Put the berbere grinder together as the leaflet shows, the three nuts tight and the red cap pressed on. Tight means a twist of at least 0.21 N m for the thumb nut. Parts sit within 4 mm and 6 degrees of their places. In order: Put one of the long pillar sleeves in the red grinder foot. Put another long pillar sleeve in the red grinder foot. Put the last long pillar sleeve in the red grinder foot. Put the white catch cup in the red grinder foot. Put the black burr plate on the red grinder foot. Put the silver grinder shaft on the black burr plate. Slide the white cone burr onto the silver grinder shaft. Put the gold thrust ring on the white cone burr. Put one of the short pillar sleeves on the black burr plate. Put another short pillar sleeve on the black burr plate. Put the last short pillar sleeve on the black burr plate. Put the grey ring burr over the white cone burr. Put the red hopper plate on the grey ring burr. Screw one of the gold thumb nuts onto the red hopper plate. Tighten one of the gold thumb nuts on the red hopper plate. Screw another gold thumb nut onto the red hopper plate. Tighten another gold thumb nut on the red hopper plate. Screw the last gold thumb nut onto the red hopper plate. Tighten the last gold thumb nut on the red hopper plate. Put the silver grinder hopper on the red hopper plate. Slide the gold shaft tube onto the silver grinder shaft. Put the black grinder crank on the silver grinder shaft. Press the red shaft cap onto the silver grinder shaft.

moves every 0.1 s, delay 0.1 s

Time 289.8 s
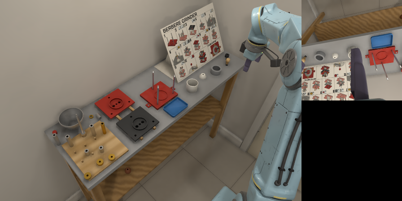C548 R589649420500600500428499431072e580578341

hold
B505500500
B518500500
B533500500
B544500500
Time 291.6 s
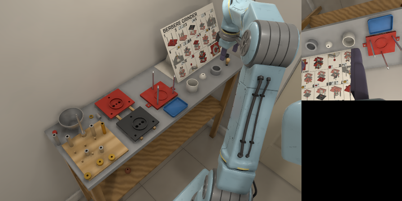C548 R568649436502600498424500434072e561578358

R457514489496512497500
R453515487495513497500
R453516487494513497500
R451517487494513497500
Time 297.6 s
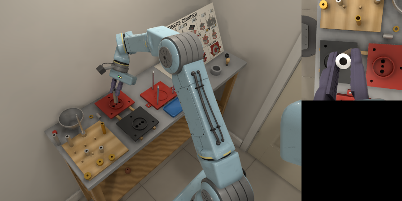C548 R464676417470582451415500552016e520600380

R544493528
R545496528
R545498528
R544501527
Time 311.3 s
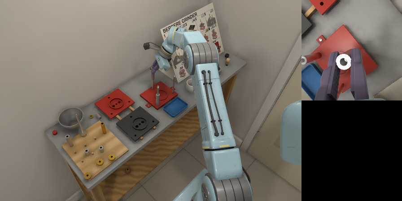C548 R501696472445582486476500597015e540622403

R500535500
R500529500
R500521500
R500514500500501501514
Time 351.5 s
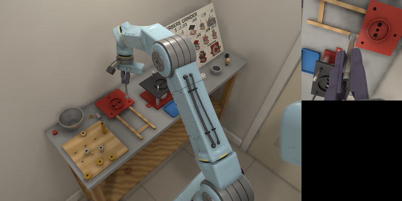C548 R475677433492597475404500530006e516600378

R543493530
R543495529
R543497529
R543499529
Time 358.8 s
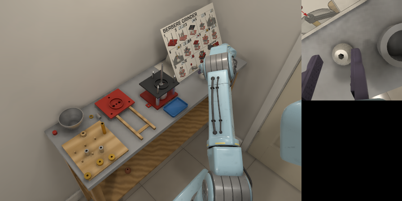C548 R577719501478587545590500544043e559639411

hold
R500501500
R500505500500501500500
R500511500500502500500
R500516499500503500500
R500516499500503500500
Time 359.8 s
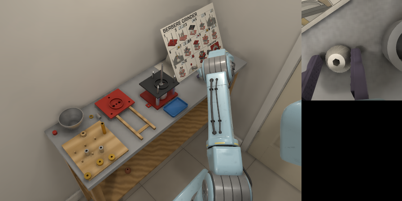C548 R576728501480587546591500541043e559643412

hold
R500500500500500500460
R500500500500500500460
R500500500500500500460
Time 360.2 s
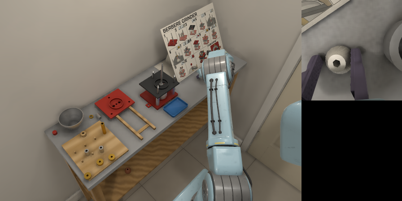C548 R576728501480587546591500541040e559643412

R500500500500500500465
hold
hold
hold
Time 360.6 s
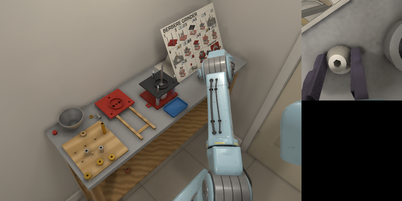C548 R576728501480587546591500541034e559643412

hold
R500490500
R499480499500499500500
R490471494500494500500
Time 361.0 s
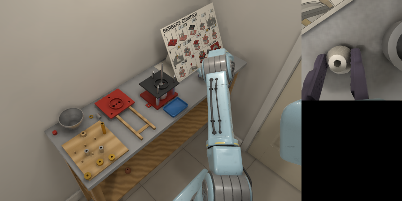C548 R576725501480587546591500541033e558642412

R481466489500489500500
R473464485499485500500
R469466484499482500500
R468468484500481500500
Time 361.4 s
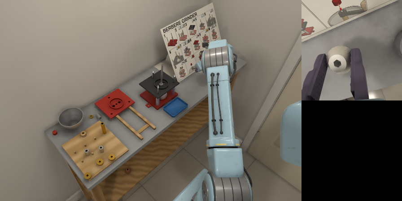C548 R567711496472587541582500557033e556630408

R468468482500481500500
R469469482499481500500
R468469482499481500500
R468471482500481500500
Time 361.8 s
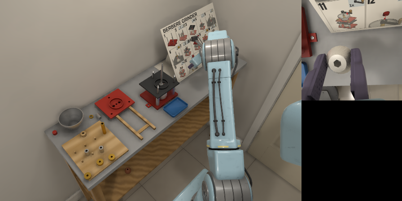C548 R553697488462587532563500578033e553618402

R468471482500481501500
R468472482499480501500
R469473482499481500500
R469474483500481500500
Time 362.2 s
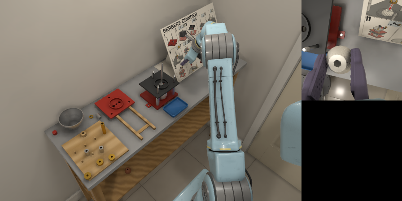C548 R540684480454587519538500592033e550610396

R469475482500481500500
R469476482500481500500
R468476482500481500500
R469479482499481500500
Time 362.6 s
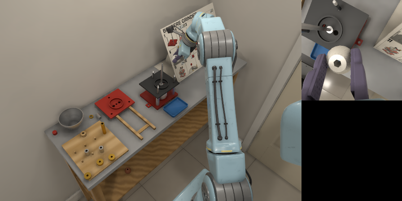C548 R526673472450587506511499599033e546604392

R470482482499481500500
R473489484500483500500
R477496487500486500500
R486505492500491500500
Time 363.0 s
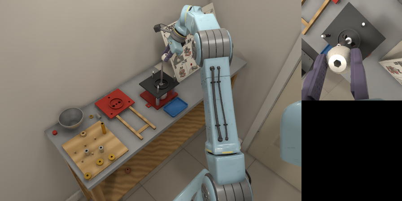C548 R514667465451587492484500599033e543602389

R493512496500496500500
R498510499
hold
hold
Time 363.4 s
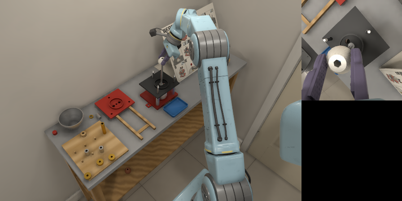C548 R511670463451587489478500597033e541603390

R501502500
R500504499
R500505499
R500504500
R500505500e504502502
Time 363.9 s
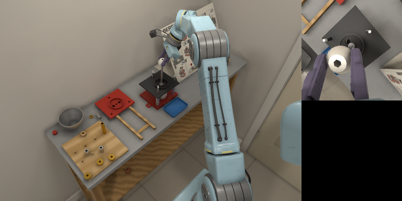C548 R511672463451587489478500598033e541603390

R500505500
R500504500
R500503500
R500503500
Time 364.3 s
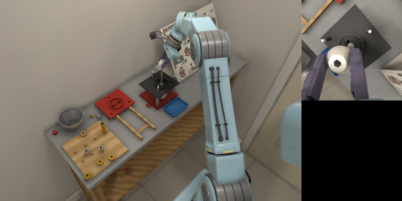C548 R511674463451587489478500598033e542604391

R500503500
R500502500
hold
hold
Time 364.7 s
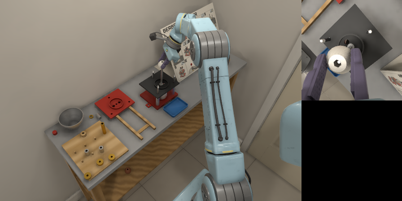C548 R511675463451587489478500598033e542604391

R500508500
R500517500
R500527500
R500532500
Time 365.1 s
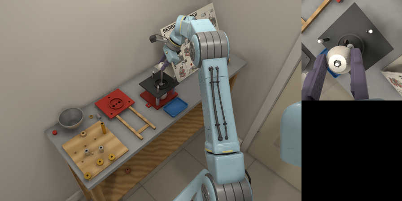C548 R511679463451587489478500598033e542605392

R500536500
R500535500
R501531500
R501524500
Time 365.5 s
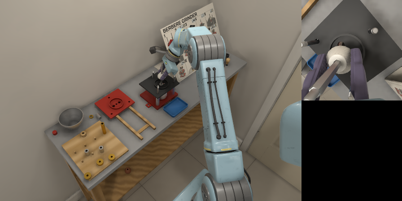C548 R511694463451587489478500598033e541611396

R500518500
R500512500500500500515
R500506500500500500507
hold
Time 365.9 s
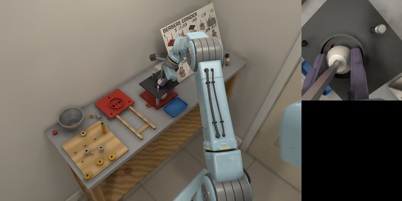C548 R511702463451587489478500597036e541615399

hold
hold
hold
R500492501
R499482502
